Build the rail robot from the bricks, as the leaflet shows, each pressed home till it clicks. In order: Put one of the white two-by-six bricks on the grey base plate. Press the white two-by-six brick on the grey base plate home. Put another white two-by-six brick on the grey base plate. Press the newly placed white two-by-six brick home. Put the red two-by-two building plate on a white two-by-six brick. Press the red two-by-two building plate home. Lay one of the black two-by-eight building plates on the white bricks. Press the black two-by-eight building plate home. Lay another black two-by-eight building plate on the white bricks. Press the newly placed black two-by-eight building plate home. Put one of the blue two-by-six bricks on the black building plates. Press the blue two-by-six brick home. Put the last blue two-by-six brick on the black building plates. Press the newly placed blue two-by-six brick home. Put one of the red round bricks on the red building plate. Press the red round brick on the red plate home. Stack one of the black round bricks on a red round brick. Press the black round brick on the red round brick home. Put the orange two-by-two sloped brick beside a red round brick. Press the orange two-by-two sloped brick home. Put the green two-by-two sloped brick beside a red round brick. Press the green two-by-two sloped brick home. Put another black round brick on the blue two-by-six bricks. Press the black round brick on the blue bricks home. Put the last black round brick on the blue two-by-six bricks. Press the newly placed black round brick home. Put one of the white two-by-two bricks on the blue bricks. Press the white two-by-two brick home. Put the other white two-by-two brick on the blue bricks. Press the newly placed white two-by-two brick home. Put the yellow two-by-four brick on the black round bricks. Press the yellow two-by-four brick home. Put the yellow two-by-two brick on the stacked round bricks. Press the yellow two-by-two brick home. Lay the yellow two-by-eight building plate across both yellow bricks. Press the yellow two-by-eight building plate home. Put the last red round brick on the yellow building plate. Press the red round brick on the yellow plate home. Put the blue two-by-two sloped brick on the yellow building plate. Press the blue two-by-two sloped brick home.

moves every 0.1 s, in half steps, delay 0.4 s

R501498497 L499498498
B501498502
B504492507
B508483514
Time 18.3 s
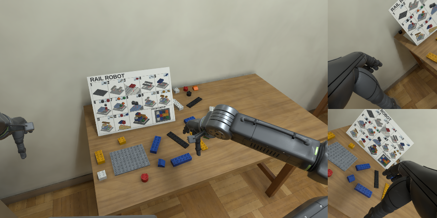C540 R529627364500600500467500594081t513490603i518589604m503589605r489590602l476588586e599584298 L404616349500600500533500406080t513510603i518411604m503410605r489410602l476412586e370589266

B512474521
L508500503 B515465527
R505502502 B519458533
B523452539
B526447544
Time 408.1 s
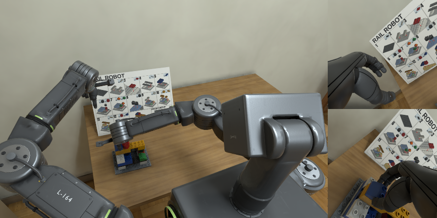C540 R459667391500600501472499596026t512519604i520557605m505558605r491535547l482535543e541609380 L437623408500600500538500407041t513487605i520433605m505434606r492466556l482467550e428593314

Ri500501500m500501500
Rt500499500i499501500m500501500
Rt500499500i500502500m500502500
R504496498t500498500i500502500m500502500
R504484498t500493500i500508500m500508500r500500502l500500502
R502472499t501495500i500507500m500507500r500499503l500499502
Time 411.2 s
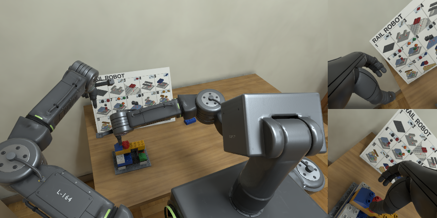C540 R461658390499600501472499596042t512512605i520566606m505566605r492534555l482533550e543601381 L437623408500600500538500407041t513487605i520433605m505434606r492466556l482467550e428593314

hold
R504498498
hold
R507490487t500495500i500506500m500506500
R514476470t500494500e502468490
R525454443t500495500e505436479
R535434418t500492500i500507500m500507500e507408465
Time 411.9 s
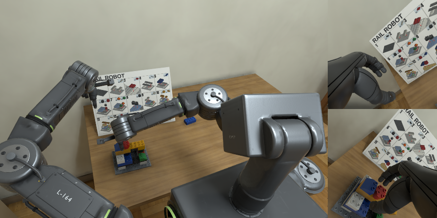C540 R463658386500600500472500596042t512512605i520566606m505566605r492534555l482533550e543598380 L437623408500600500538500407041t513487605i520433605m505434606r492466556l482467550e428593314

R540430410t500495500i500505500m500505500e511404459
R536438421t500491500i500509500m500509500e512418461
R528458445t500488499i500511499m500512500e508446471
R516476470t501488499i500511499m500512500
hold
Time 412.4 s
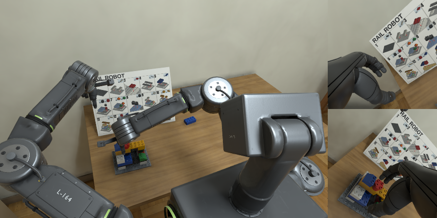C540 R468648375499600501472499596061t512503605i520576606m505576606r492534555l482533550e545585376 L437623408500600500538500407041t513487605i520433605m505434606r492466556l482467550e428593314

hold
Rt500499500i500501500
hold
hold
hold
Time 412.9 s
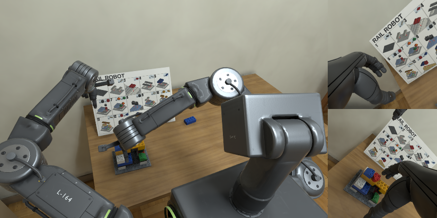C540 R471643368500600500472499596081t513490603i520589604m505589606r492534555l482533550e546577372 L437623408500600500538500407041t513487605i520433605m505434606r492466556l482467550e428593314

hold
hold
hold
hold
hold
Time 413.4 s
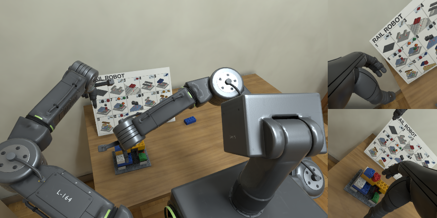C540 R471643368500600500472500596081t513489603i520589604m505589606r492534555l482533550e546577372 L437623408500600500538500407041t513487605i520433605m505434606r492466556l482467550e428593314

hold
hold
hold
hold
hold
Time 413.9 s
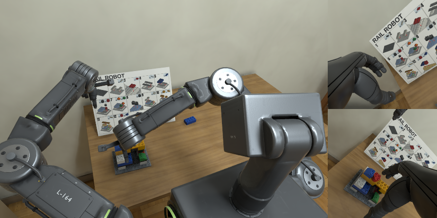C540 R471643368500600500472500596081t513489603i520589604m505589606r492534555l482533550e546577372 L437623408500600500538500407041t513487605i520433605m505434606r492466556l482467550e428593314

done
